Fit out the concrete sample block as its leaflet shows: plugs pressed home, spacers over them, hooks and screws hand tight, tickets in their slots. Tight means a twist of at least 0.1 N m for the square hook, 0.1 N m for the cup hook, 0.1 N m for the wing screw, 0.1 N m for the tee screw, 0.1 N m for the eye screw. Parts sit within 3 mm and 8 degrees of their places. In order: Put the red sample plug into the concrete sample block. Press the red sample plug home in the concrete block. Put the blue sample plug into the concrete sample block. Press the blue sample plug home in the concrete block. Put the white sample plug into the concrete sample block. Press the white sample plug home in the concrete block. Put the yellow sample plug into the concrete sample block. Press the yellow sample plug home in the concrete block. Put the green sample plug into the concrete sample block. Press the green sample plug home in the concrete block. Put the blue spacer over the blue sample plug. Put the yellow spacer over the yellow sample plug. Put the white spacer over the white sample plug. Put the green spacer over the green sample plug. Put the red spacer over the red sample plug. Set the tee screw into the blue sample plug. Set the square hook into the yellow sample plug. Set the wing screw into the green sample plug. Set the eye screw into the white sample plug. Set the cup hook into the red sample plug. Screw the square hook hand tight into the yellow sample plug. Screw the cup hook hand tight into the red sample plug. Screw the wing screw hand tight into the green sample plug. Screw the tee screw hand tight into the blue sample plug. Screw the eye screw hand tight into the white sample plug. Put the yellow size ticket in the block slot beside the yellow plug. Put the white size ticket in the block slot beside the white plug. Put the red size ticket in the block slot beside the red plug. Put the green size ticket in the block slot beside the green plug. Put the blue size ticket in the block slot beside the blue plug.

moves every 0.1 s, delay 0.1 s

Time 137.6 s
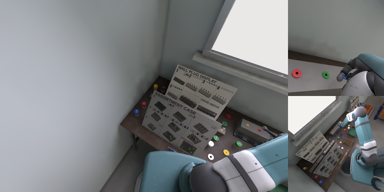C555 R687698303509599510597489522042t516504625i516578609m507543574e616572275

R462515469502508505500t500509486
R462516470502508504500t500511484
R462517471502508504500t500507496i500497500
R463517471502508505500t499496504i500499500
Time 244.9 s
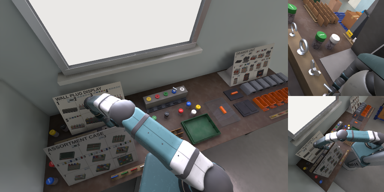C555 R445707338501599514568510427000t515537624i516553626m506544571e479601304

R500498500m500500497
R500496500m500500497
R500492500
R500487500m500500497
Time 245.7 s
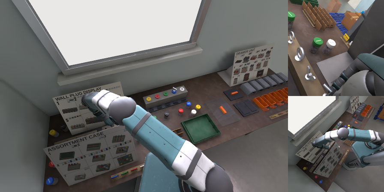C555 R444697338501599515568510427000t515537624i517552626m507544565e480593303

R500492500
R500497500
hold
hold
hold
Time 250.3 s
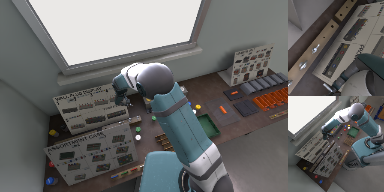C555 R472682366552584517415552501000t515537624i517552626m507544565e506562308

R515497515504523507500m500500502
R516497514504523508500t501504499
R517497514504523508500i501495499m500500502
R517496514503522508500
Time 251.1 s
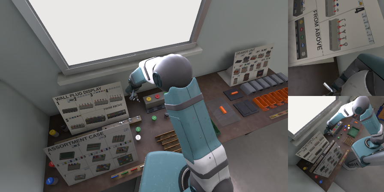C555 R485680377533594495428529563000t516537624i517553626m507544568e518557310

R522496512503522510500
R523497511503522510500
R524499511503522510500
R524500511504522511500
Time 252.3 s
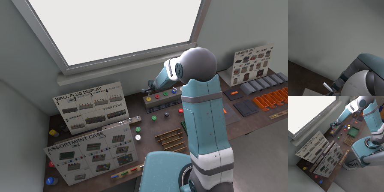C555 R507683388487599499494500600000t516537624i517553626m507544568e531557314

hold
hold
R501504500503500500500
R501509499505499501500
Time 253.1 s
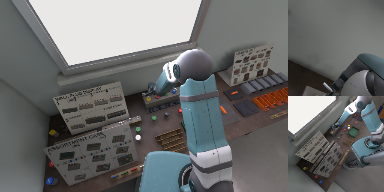C555 R508687388486599504494495600000t516537624i517553626m507544568e530560317

R500505500
R499505500
hold
R500501500
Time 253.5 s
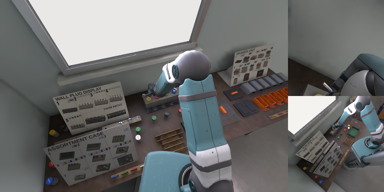C555 R508689388486599504494495600000t516537624i517553626m507544568e530561318

hold
hold
R500501500501495496500
R499502500502490492500
R497502499502486490500
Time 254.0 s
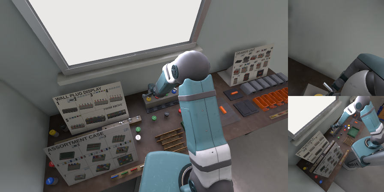C555 R508689388490599504488495599000t516537624i517553626m507544568e529561318

R497502499503485488500
R498503500504484488500
R498503500504484488500
R498503499505485489500
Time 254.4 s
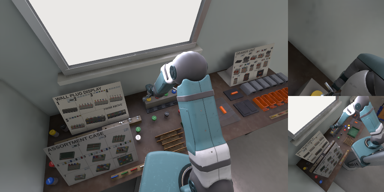C555 R507691388506599508465494593000t516537624i517553626m507544568e528562318

R498503498506485489500t499504499
R498503498506485489500
R498503498507485489500
R498502497508485489500
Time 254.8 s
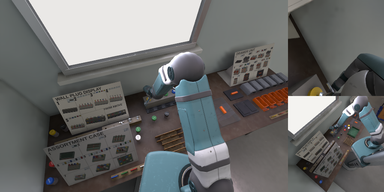C555 R507692388520596520443494582000t515537624i517552626m507544568e526563318

R499501497510486490500
R499501497511487490500
R499502497510487490500t501503499i501496498
R499502498509489491500
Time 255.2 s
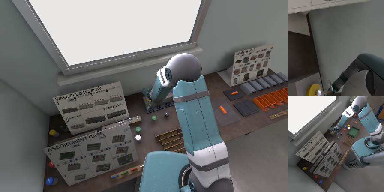C555 R507692388528588539426494567000t514539624i517551625m507544568e525564319

R500501498507492493500
Ri500498500
R500500499501499499500i500497500
hold
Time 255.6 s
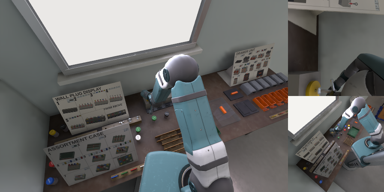C555 R507692388531582549420495559000t515541623i517550625m507544568e524565319

hold
Rt500501500i500498499
Rt500501500i500501500
Rt500498500i500503500
Rt501496500i500504500
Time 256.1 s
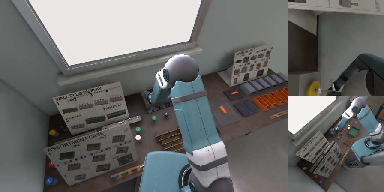C555 R507692388531581549420495559000t514540624i517551625m507544568e524565319

Rt501489500i499513500m500500502
Rt500486500i498518499m500500504
Rt500491501i499513500m500500502
Ri499505500m500500502
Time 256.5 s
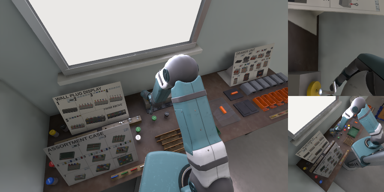C555 R507692388531582549420495559012t515528624i516566625m507544571e524565319

Rm500500502
Ri500499500
R500494500m500500502
R501483499
R498479496498496496500m500500502
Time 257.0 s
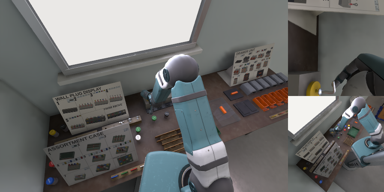C555 R507690387531582549420495559015t515526625i515568625m507544573e525563317

R491485491495489489500
R483494487492483484500
R480501486491480482500
R480505485490478481500
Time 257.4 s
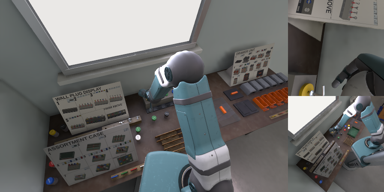C555 R502685383537579548411515543014t515526625i515568625m507544574e522557312

R480504485490477481500
R480504483490476482500
R480504482490476483500
R481503483490476484500
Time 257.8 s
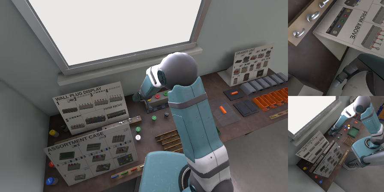C555 R494687377541576551410544506014t515526625i515568625m507544575e517558310

R482502484490475485500
R482502483489475486500
R482503483489474486500
R483503483489474487500
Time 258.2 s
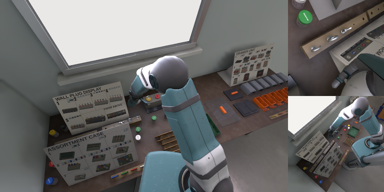C555 R486688370537575554428560466014t515526625i515568625m507544575e511560309

R485502483489474488500
R486503483488474489500
R485504483487474490500
R484504484487474491500
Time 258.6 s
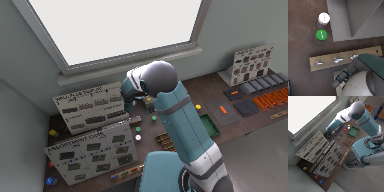C555 R479690362528579554460561432014t515526625i515568625m507544575e504564309

R484503484486474491500
R484502484485474492500
R483503485485474493500
R483504486484474494500
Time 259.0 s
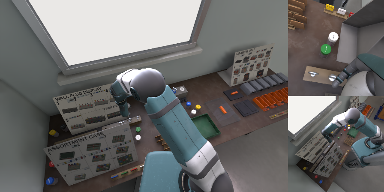C555 R471691355518587545499546411014t515526625i515568625m507544575e497571309

R483504486483475494500
R483503486482475495500
R483503486482476496500
R484506486482478496500
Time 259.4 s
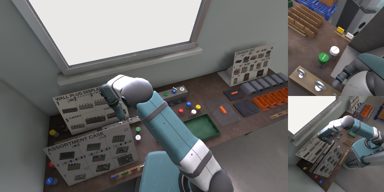C555 R463693348511596527538521410014t515526625i515568625m507544575e490583309

R485511488483480497500
R489516492487486498500
R496519495
R500516498499499500500
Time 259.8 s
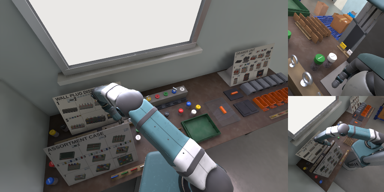C555 R457698343511599508560500420014t515526625i515568625m507544575e485596309

R501508500
hold
hold
hold
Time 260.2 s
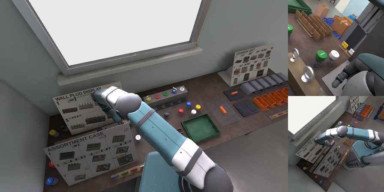C555 R458702342511599508560500420014t515526625i515568625m507544575e484598309

R502507500
R503514501
R502516502
R501514501
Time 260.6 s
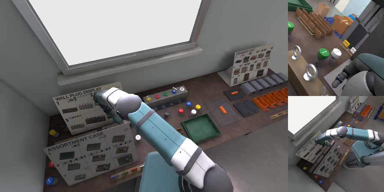C555 R458706343511599507560500420014t515526625i515568625m507544575e484602310

R501509500
R501503500
hold
hold
hold
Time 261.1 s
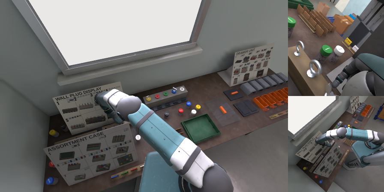C555 R458709343510599507560500420014t515526625i515568625m507544575e484604311

R500500499t500506500i500497501
R499501498
Rt500506500i500495500
R500500499t500505500i500493500
Rt500505500i500493500
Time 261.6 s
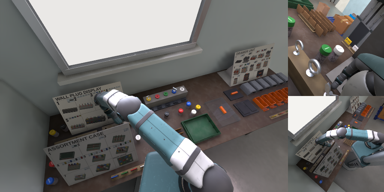C555 R458709342511599508560500420005t515533625i515563626m507544575e484604310

Rt500505500i501494500
Rt500505500i501493500
Rt500501500i501493500
Rt500503498i500496498
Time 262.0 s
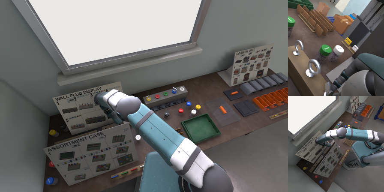C555 R458709342511599508560500420000t515536625i516557627m507544575e484603310

R500499500t500508497i501493497m500500497
R500496500t501510497
R500491500i501493498m500500497
R501486500m500500497
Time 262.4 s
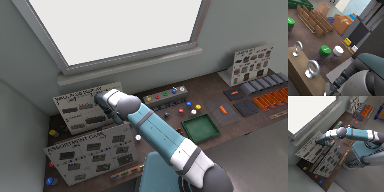C555 R458707342510599508560500420000t515538624i516556626m507544572e484602310

R501482500t501507498m500500497
R500479500
R499480500m500500497
R499484500
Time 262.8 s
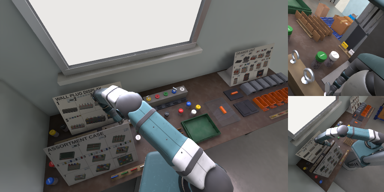C555 R458699342510599508560500420000t515538624i516556626m507544568e485595309

R499491500m500500497
R500497500
hold
hold
R504493502505506499500
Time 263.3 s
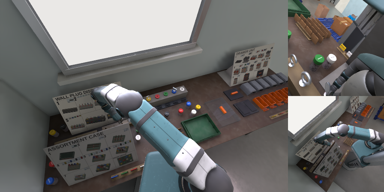C555 R458696342510599508560500420000t515538624i516556626m507544566e485594309

R507486504510512499500
R510478508513518499500
R513474512516522498500
R514472515516525499500
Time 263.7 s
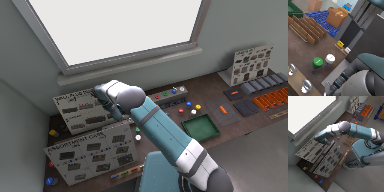C555 R461689346515597521542513410000t515538624i516556626m507544565e490581308

R513472516516526499500
R512475515516527499500
R511480514515528500500
R511484515514528500500
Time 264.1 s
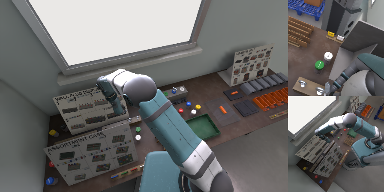C555 R467678353528589535504535406000t515538624i516556626m507544565e497570307

R512487517513528501500
R512491518512528502500
R513494518512528502500
R514496519511529503500
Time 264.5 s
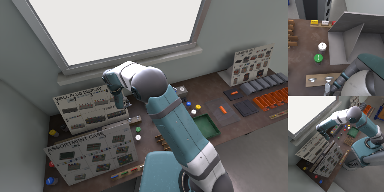C555 R473673360543583537466552422000t515538624i516556626m507544565e503564308

R514499519510529503500
R514500520510529504500
R514500521510529504500
R516499521509529505500
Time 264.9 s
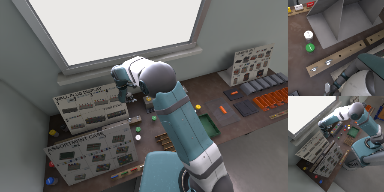C555 R480672368554580528435560453000t515538624i516556626m507544565e509562310

R519499521509529505500
R520498521509529506500
R520498520508529506500i501491497m500501499
R521498520508529507500
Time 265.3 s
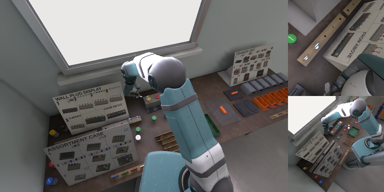C555 R488672377557581513418558495000t515538624i516556626m507544565e515560312

R523498520508529507500
R525497519507529508500
R526497518507529508500
R527499517507528509500
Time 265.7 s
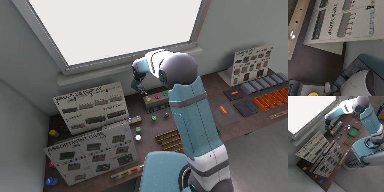C555 R498671385550587498420547538000t515538624i516556626m507545565e523558313

R528501516508528509500
R531502515508528510500
R532502514507528510500
R533503512507528511500
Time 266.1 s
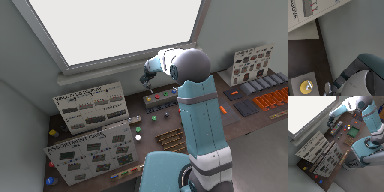C555 R510672392534593490439530573000t515538624i516556626m507545565e530556313

R534504511508528511500
R535505510508528512500
R536506509508527512500
R537507507508526512500
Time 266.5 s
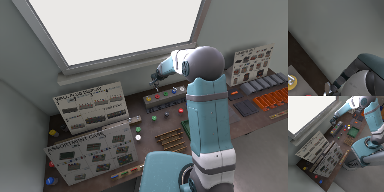C555 R523674396512599490472513595000t515538624i516556626m507545565e538555314

R537508505509526513500
R536510504509525513500
R533512503508522512500
R522515502505514508500
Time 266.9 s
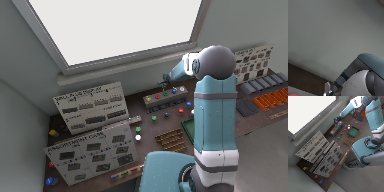C555 R537678399491600503510498600000t515538624i516556626m507545565e545556316

R509517500503506503500
R502512500
hold
hold
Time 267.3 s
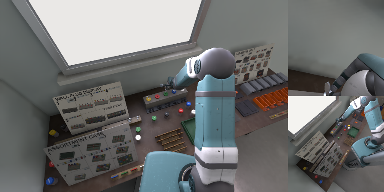C555 R541684399486599508519495598000t515538624i516556626m507545565e546560318

R501499499
R501500500
R502505500
R504511500
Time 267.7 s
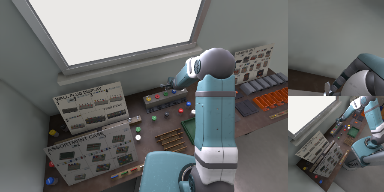C555 R541684399487599508519495598000t515538624i516556626m507545565e546560319

R503512500
R502510500
R501508500
R500508500
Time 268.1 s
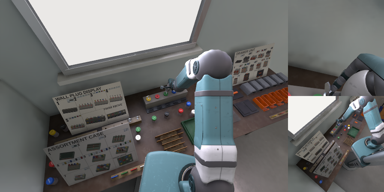C555 R542689399487599508519495598000t515538624i516556626m507545565e547563321

R500507500
R500507500
hold
hold
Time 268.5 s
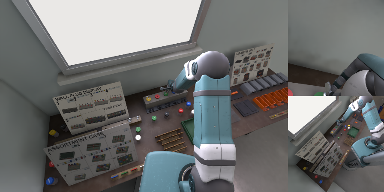C555 R542692399487599508519495598000t515538624i516556626m507545565e546565323

R501500500
hold
R500501500
R500506500
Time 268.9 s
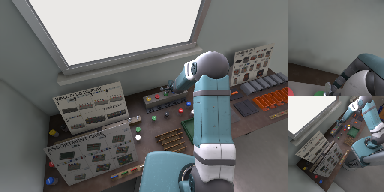C555 R542692399487599508519495598000t515538624i516556626m507545565e547566323

R500510500
R500507501
hold
hold
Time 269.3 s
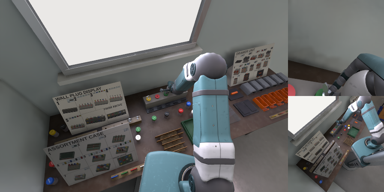C555 R542695399487599508519495598000t515538624i516554626m507545565e546568324

Rt502505499i501495498
R500501500t500502500i500498500
Rt500499500i500501500
Rt500497500i500503500
Rt500495499i499505499
Rt501488499i499514499m500500502
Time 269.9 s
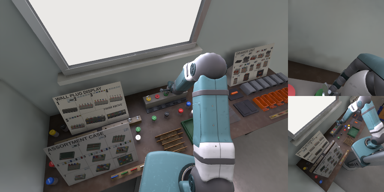C555 R542695399487599508519495598001t515535625i516556626m507545565e546568324

Rt500491500i499511500m500497505
Rt500495500m500498505
R500498500m500500503
R500488501m500500502
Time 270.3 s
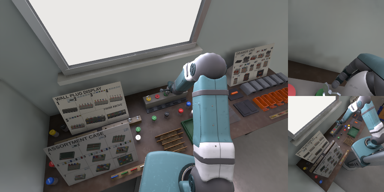C555 R542695399487599508519495598014t515526624i515568625m507543569e546567324

R499479500499499499500m499500502
R495479494497493496500i500499500m499500502
R489484488494487492500m500500502
R483492483492481488500m500500502
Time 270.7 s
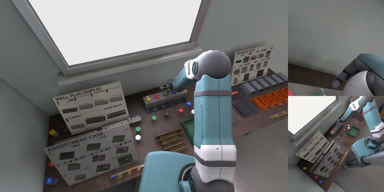C555 R541687398491600504512497599014t515526624i515568625m506543571e545561319

R480498480490476486500m500500502
R479500478490475486500m500501502
R479499477490474487500
R479500476490473488500
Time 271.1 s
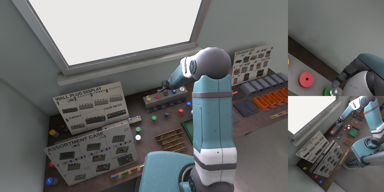C555 R533686388512599491477512597014t515526624i515567625m506543574e540557316

R479501477491473489500
R480502477491473489500
R480501477491473490500
R479501477492473491500
